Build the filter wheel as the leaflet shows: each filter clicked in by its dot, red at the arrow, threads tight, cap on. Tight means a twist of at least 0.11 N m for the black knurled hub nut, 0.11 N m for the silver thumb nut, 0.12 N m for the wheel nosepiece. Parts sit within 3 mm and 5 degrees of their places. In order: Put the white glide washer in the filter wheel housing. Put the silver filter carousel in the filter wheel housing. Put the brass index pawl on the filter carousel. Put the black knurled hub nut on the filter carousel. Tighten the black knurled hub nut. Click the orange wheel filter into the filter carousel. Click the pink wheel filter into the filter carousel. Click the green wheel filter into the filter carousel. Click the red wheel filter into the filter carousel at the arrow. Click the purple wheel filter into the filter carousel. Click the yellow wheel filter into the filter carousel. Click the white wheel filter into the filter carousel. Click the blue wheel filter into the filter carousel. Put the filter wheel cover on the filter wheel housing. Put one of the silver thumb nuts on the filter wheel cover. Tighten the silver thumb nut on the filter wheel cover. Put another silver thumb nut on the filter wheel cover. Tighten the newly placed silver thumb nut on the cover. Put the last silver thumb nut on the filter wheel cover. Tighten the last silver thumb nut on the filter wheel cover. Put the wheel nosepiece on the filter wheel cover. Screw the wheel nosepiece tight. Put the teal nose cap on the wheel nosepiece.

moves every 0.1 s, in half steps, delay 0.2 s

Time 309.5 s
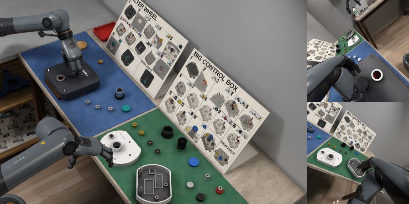C545 R470777452501600499594500534096t517487622i529606623m506607625r482607621e389734377 L433808597499600501434499575049t517486623i527421625m506421624r487460567e334782615

L532494445499472498500t500489498i500506499m500506499r500500498
L538498442499468498500t500497500i500504500m500504500r500500499
L540500441500468500500t500495500i500504500m500503500
L539500439500468500500t500502501i500501501r500500501
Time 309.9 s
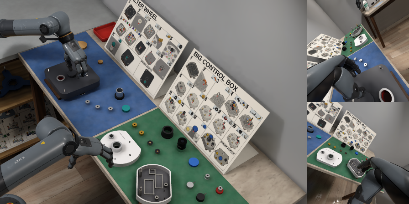C545 R470777451501600499594500534096t517487622i529606623m506607625r482607621e389734377 L439804587499600501421499562035t517477623i526426624m506426624r487460565e337781615

L537502440499468498500t500498500i500501500m500502500
L535502440499468498500t501490498i500506499m500506499r500500499
L532504445499470498500t500498500i500504500m500504500r500500501
L527522457499478498500t500497500i500503500m500501500r500500501
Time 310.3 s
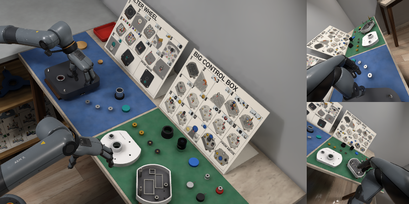C545 R470777451501600499594500534096t517487622i529606623m506607625r482607621e389734377 L447805574499600501409498541032t517477623i526428625m506428624r487460566e345783613

L519542472500484500500t499503501i500500501m500500501
L511550487
L503550497
L499546502
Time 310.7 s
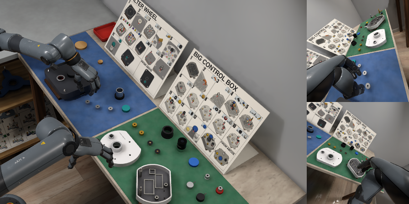C545 R470777451500600499594500534096t517487622i529606623m506607625r482607621e389734377 L453810565498600500403498526026t517473623i525432625m506431624r487460567e352787611

L499538502t500501500i500500499
L498532501
L498528501
L501524502
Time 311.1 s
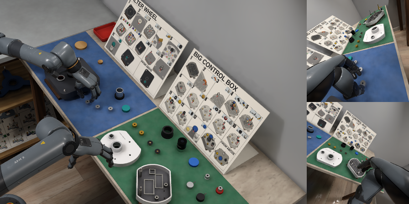C545 R470777452501600499594500534096t517487622i529606623m506607625r482607621e389734377 L453820566499600500403499526027t517475623i525432625m506431625r487460567e351791609

L501520502
L498514501
L498506501
L501502502
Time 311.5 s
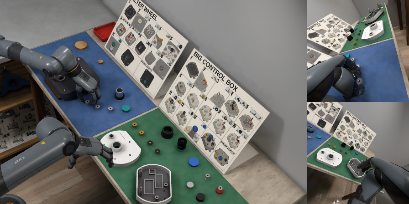C545 R470777452501600499594500534096t517487622i529606623m506607625r482607621e389734377 L453825566499600500403499526027t517475623i525431624m506431625r487460567e349793609

hold
L500500500
hold
Lt500497500i500501500m500503500
Lt500495500i500504500m500505500
Lm500505500
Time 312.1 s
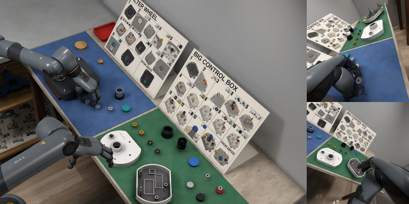C545 R470777452500600499594500534096t517487622i529606623m506607625r482607621e389734377 L453825566499600500403499526027t517475623i525431624m506431625r487460567e349794609

Lt500496500i500504500m500505500
Lt500496500i500504500m500505500
Lt500496500i500504500m500506500
Lt500501500i500504500m500501499
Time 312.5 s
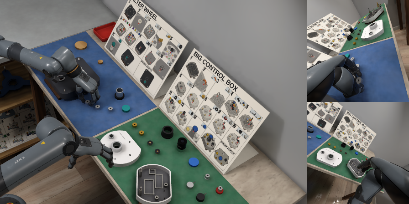C545 R470777452501600499594500534096t517487622i529606623m506607625r482607621e389734377 L453825566499600500403499526017t517470623i525435624m506437625r487460567e349794609

Lt500498499i500500499m500502499
Lt501493498i500501499m500503498r500500498
Lt501489497i500502499m500504498r500500497
Lr500500497
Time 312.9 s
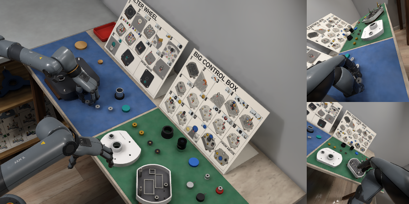C545 R470777451501600499594500534096t517487622i529606623m506607625r482607621e389734377 L453825566499600500403499526015t517470624i525439624m506440625r487460567e349794609

Li500504499m500504498r500500497
Lm500505498r500500497
L500498500r500500497
L500492500r500500497
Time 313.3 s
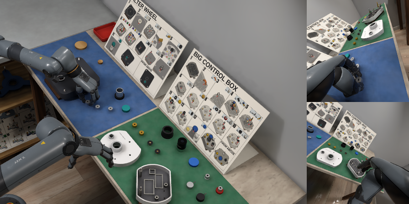C545 R470777452500600499594500534096t517487622i529606623m506607625r482607621e389734377 L453825566499600500403499526012t517467623i525437624m506440624r487460563e349794609

L500484500r500500497
L498474501
L498466501i500505499r500499498
L500454500
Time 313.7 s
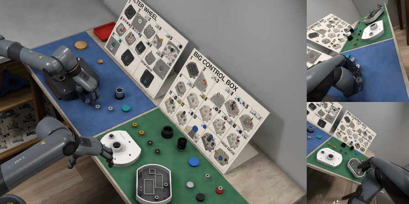C545 R470777452500600499594500534096t517487622i529606623m506607625r482607621e389734377 L453824566499600501403499526012t517467623i525438624m506440624r487460559e349793609

L499444502
L487442504t500491498r500499499
L471448506
L454468507
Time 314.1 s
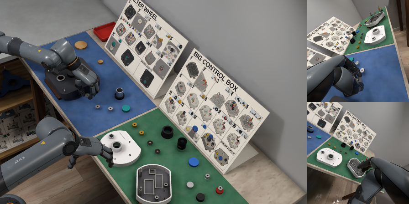C545 R470777452500600499594500534096t517487622i529606623m506607625r482607621e389734377 L453814566499600501403499526012t517468623i525438624m506440624r487459557e351789610

L446488509
L444498509
L447500511e443480512
L455500509e447478511
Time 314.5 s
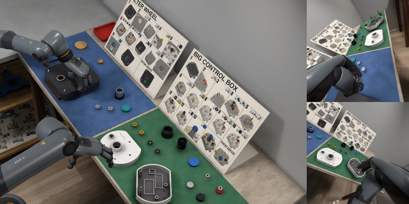C545 R470777451500600499594500534096t517487622i529606623m506607625r482607621e389734377 L444807568499600501403499526012t517468623i525438624m506440624r487458557e344785613

L458502506
L464504506
L471504506
L479508506m500501500r500499500
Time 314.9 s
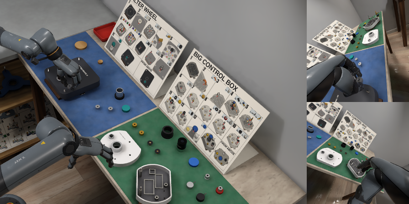C545 R470777452500600499594500534096t517487622i529606623m506607625r482607621e389734377 L433807570499600501403499526012t516467623i525438624m506441624r487458557e332781615

L487512504t501492498i499507498m500502500
L494512502
L500508500t501496499i500505498m500501500
Lt502496499
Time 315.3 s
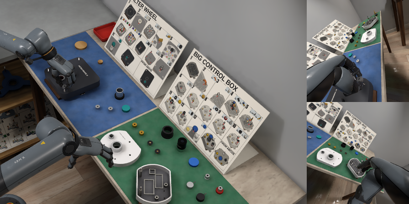C545 R470777452500600499594500534096t517487622i529606623m506607625r482607621e389734377 L428809571499600500403499526008t516465623i525438624m506443624r486457557e326780615

L500500500
hold
hold
L499500504
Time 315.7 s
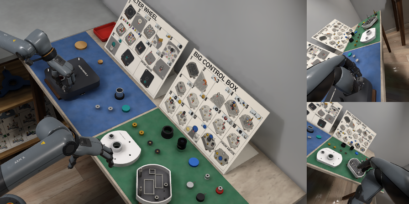C545 R470777452500600499594500534096t517487622i529606623m506607625r482607621e389734377 L428810571499600500403499526008t516465623i525438624m506444624r486457557e326780615

L498500507t501496499i500505499m500499501r500501501
L497500505
L499500502t501497499i500504499r500501501
Lt501499500i500503500m500501500r500501502
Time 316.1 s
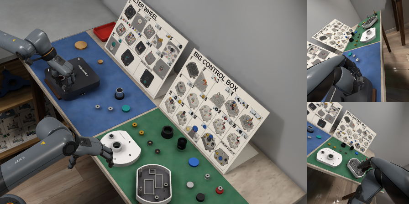C545 R470777452500600499594500534096t517487622i529606623m506607625r482607621e389734377 L428810572499600500403499526008t517465623i525438624m506443624r486457557e325780615

Lm500501499r500501502
Lr500500502
Lt501496499m500501499r500500502
hold
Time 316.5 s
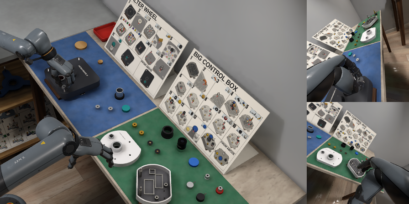C545 R470777452501600499594500534096t517487622i529606623m506607625r482607621e389734377 L428810572499600500403499526009t517467623i525438625m506443624r487459559e325780615

hold
L500498500
Lt500496499i500504499
Lm500501500
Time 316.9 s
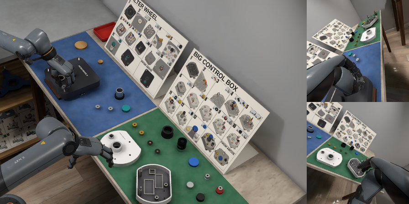C545 R470777452501600499594500534096t517487622i529606623m506607625r482607621e389734377 L428810572499600500403499526009t517467623i525438625m506444624r487459561e325780615

L499502498
Lt501496499r500500499
L502502499
L500504500
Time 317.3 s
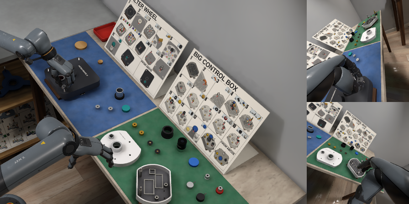C545 R470777452501600499594500534096t517487622i529606623m506607625r482607621e389734377 L428810572499600500403499526009t516466623i525439625m506444624r487459561e325780615

L500504500
L500504500i500503499
Lr500500501
L500504500
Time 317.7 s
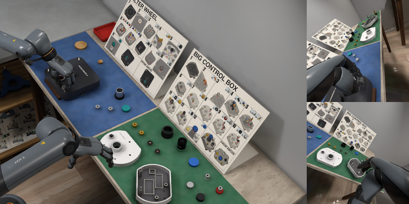C545 R470777452500600499594500534096t517487622i529606623m506607625r482607621e389734377 L428810572499600500403499526009t517466623i525439625m506444624r487459560e325780615

L499504498
L499504498i500504499
L498504501
hold
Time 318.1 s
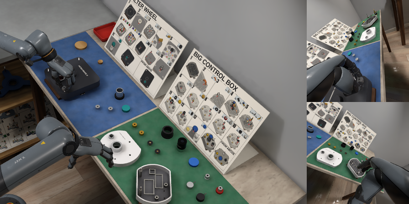C545 R470777452500600499594500534096t517487622i529606623m506607625r482607621e389734377 L428811572499600500403499526009t517466623i525439625m506444624r487459561e325781615

L500502500
L501504498
hold
hold
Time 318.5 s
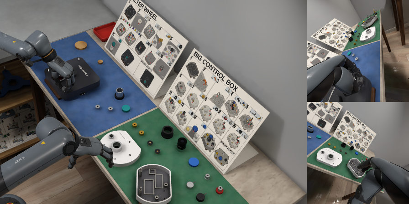C545 R470777452501600499594500534096t517487622i529606623m506607625r482607621e389734377 L428812572499600500403499526009t517466623i525439625m506444624r487459561e324781615

hold
Lt501498500i500502500
Lt500499500i500500501
Lt500501500i500499500m500499500
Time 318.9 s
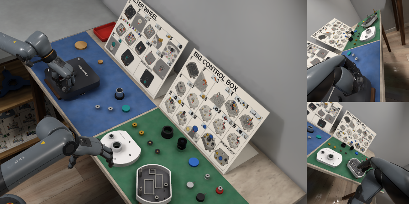C545 R470777452501600499594500534096t517487622i529606623m506607625r482607621e389734377 L428812572499600500403499526009t516467623i525439625m506444624r487459561e324781615

L500500500t500502500i500498499m500498500
Lt500502500i500497499m500497500
Lt500503500i500497500m500496500
Lt500507500i501493500m500489500r500501502
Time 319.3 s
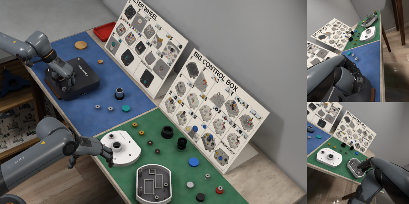C545 R470777452501600499594500534096t517487622i529606623m506607625r482607621e389734377 L428812571499600500403499526011t516468624i525438625m506443624r487459561e324781615

Lt501506500i500495500r500501504
Lr500501504
Lr500500503
Lr500500502
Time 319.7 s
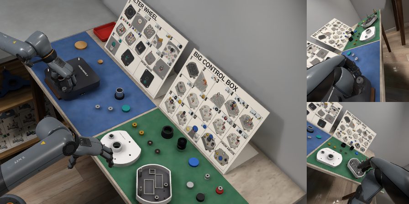C545 R470777452501600499594500534096t517487622i529606623m506607625r482607621e389734377 L428812571499600500403499526025t516474624i525432625m506433624r487460563e325781615

hold
L500500500500494500500
L500500500500484500500
L499500498500470500500
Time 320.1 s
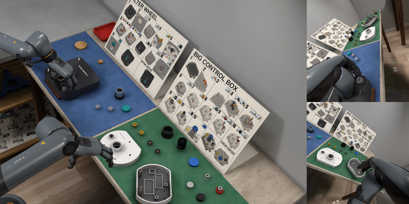C545 R470777452501600499594500534096t517487622i529606623m506607625r482607621e389734377 L428812572499600500403499525028t517476624i526431625m506431624r487460566e325781615

L501500498500456500500
L502500499502444499500
L501500498502432499500
L501500498500426500500
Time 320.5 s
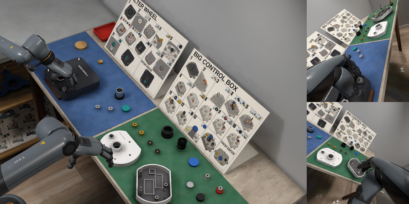C545 R470777452501600499594500534096t517487622i529606623m506607625r482607621e389734377 L428812571499600500400499499028t517476624i526431625m506431624r487460566e326782614

L499500498500424500500
L500502500500430500500
L500502500502440499500
L499502498502452501500
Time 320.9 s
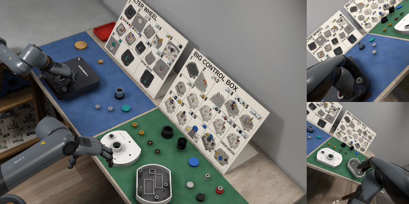C545 R470777452501600499594500534096t517487622i529606623m506607625r482607621e389734377 L428812571499600499415499447028t517476624i526431625m506431624r487460566e336788613

L500502500501466502500
L500502500501480502500
L500500500
hold
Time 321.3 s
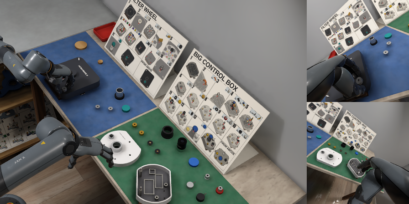C545 R470777451501600499594500534096t517487622i529606623m506607625r482607621e389734377 L429813571499600499436499423028t517476624i526431625m506431624r487460566e347793609

hold
Lt500497500i500503500m500502500
Lt500491500i499508500m500508500
Lt500496500i500504500m500503500
Lt500494498i500502499m500502499r500500499
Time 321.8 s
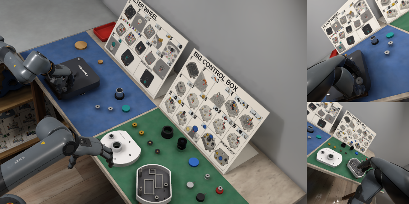C545 R470777452501600499594500534096t517487622i529606623m506607625r482607621e389734377 L429813571499600500437499422025t517474624i525433625m506432624r487460566e348794609

Lt501490498i500504499m500503499r500500497
Lt501487496i500506498m500506498
Lr500500497
Lt501488496r500500497
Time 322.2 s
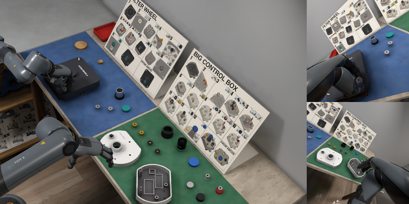C545 R470777451501600499594500534096t517487622i529606623m506607625r482607621e389734377 L428813570499600500437499422014t517468623i525437624m506438623r487460564e348794609

L501500502499502498500t501489497i500505499r500500497
L501498502499510498500r500500497
L501498502500522500500t502489497r500500497
L501498502500540500500
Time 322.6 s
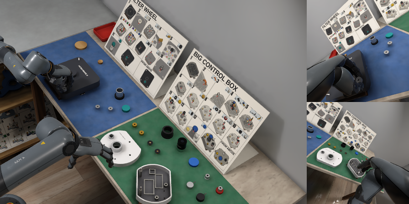C545 R470777451501600499594500534096t517487622i529606623m506607625r482607621e389734377 L428813570499600499436499423012t516467623i525438624m506439623r487460561e348794609

L501498502500556500500
L501498502500568500500r500499499
L501498502500578500500
L501500502499582498500
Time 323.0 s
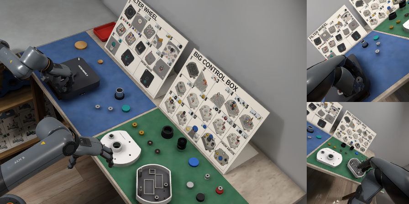C545 R470777452500600499594500534096t517487622i529606623m506607625r482607621e389734377 L428813571499600500415499448012t517467623i525438624m506439623r487460558e339791612

L501500502499584498500i500506498m500502500r500499499
L501498502500584500500
L501498502498582501500
L502500501498582499500
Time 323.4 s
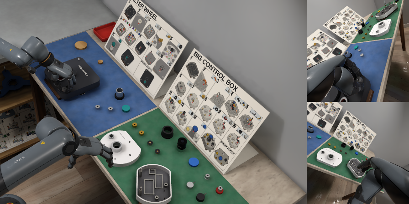C545 R470777452501600499594500534096t517487622i529606623m506607625r482607621e389734377 L428813571499600501400498506012t517467623i525437624m506439623r487458557e326784614

L502500501499582498500
L501500502500582500500
L502500501498584501500
L502500499498584501500
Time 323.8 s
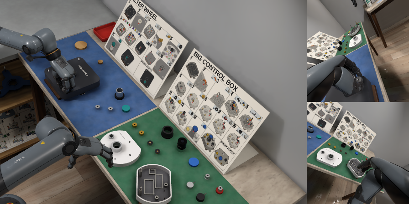C545 R470777452501600499594500534096t517487622i529606623m506607625r482607621e389734377 L428813572499600502422499562012t518467623i525437624m506439623r487458557e327780615

L500500500500582500500
L500500500500582500500
L502500499500584500500
L500500500501584502500
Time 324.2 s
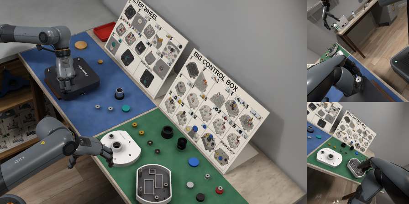C545 R470777452501600499594500534096t517487622i529606623m506607625r482607621e389734377 L429813572500600501472499596012t517466623i525437624m506439624r487458557e339784614

L499500498501582502500t500490497m500503499r500499500e572486484
L499500498501582502500e564456490
L499500498500580500500e559436494
L498500499500582500500e554430491
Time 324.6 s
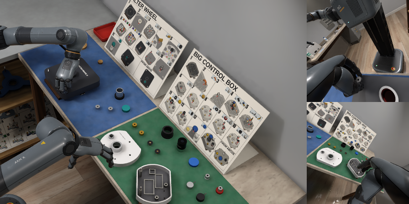C545 R470777452501600499594500534096t517487622i529606623m506607625r482607621e389734377 L429813572501600500534499594012t517467623i525437624m506439624r486457557e356784610

L498498499502582499500e549432488
L499500498502582499500e549432482
L499500498500580500500e541436482
L498500499500570500500e533444483
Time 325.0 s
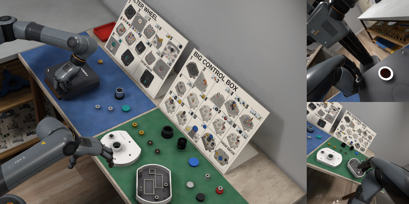C545 R470777451500600499594500534096t517487622i529606623m506607625r482607621e389734377 L430813571501600500582499557012t516467623i525438624m506439624r486457557e368770609

L498498499502558499500e521454486
L498498499502544499500e513462488
Re500504500 L498498501500528500500e509474493
L498498501500514500500e503488497
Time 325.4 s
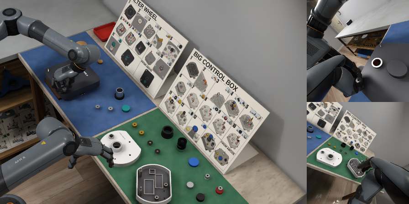C545 R470777451500600499594500534096t517487622i529606623m506607625r482607621e389734377 L430813571501600500599499511012t516467623i525438624m506440624r486457557e375758605

hold
hold
hold
Lt501491498i500504499
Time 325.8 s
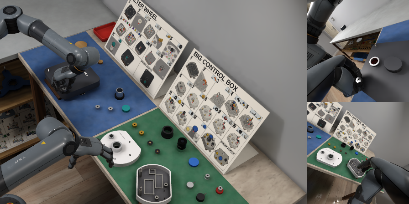C545 R470777451500600499594500534096t517487622i529606623m506607625r482607621e389734377 L430813571501600500600499501012t516467623i525438624m506440624r486457557e376754604

Lt500497500i500501500m500501500
Lt500501500i500499500m500499500
Lt500501500i500499500m500498500
Lt500501500i500498500m500498500
Lt500502500i500497500m500497500
Lt500505499i500495500m500495500r500501501
Lt501505499m500495500r500501505
Lt501504500m500496501r500503506
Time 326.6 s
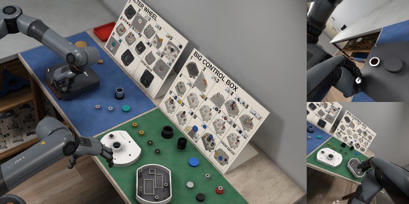C545 R470777452500600499594500534096t517487622i529606623m506607625r482607621e389734377 L430813571501600500600499502018t516471624i525436624m506437624r486457557e376755604

Lr500502507
L500500500500498500500i500499501r500501505
L500500500500488500500e498490501
L501498502500476500500e494488502
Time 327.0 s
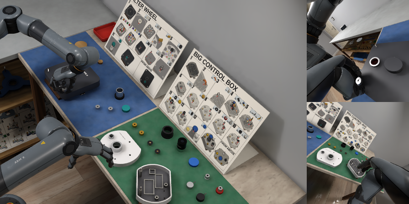C545 R470777452501600499594500534096t517487622i529606623m506607625r482607621e389734377 L430813571501600500600499502027t517476623i525432624m506432625r487460563e376755604

L501498502500458500500r500500501e490496507
L500500500500442500500e480498512
L501500502499430498500e472494518
L500500500499420498500e461496523
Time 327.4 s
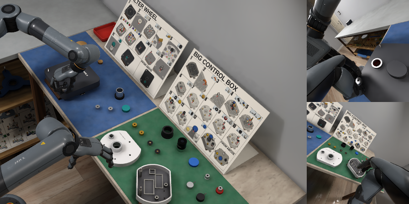C545 R470777451500600499594500534096t517487622i529606623m506607625r482607621e389734377 L430813571501600500598499520028t517476623i526431625m506432625r487460566e375753604

L498498501498414501500e451492526
L496502499498414501500e443492526
L499500498500414500500e436488524
L500500500500412500500e430486524
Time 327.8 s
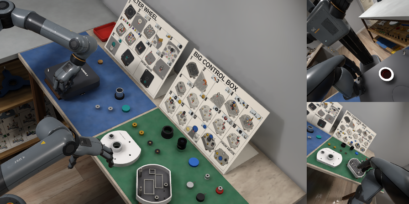C545 R470777452501600499594500534096t517487622i529606623m506607625r482607621e389733377 L430813571501600501570499571028t517476623i526431625m506432625r487460567e367752609

L498498501499412498500e425482521
L498500501499414498500e421478516
L498502501499414498500e422478511
L498498499499414498500e424476505
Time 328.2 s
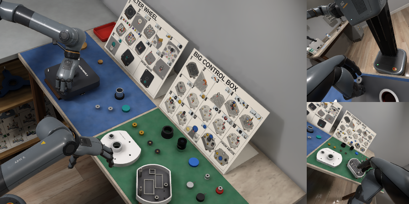C545 R470777452501600499594500534096t517487622i529606623m506607625r482607621e389734377 L429813572500600502512498599028t517476623i526431625m506432625r487460567e353749614

L498500499499412498500e425476500
L498500499499414498500
L498498499499418498500
L498500499499424498500
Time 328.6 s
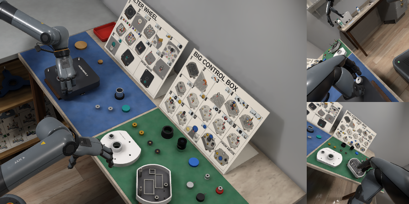C545 R470777452500600499594500534096t517487622i529606623m506607625r482607621e389734377 L429813572499600502449498586028t517476623i526431625m506432625r487460567e337744615

L499500498501426498500
L499500496502426499500
L501500496499438498500
L501500498499460498500
